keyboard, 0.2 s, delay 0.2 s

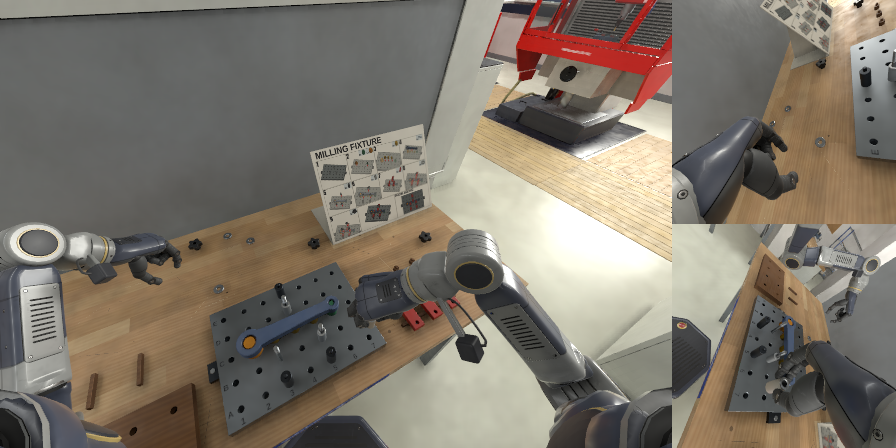R 71 480 206, -1 99 17, -99 0 -10, 12, tips 15 33 124, 24 60 125, 6 60 125, -10 43 56, -22 42 51. L -398 493 322, 0 100 0, -44 0 -90, 20, tips 15 -22 124, 15 -71 126, 6 -43 74, -10 -40 66, -21 -39 59. Base. Head 0 46. Camera 1481, 0 72 70, 100 0 0

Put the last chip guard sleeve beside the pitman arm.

R> a46 r2 s10 q4 x12 L> x1
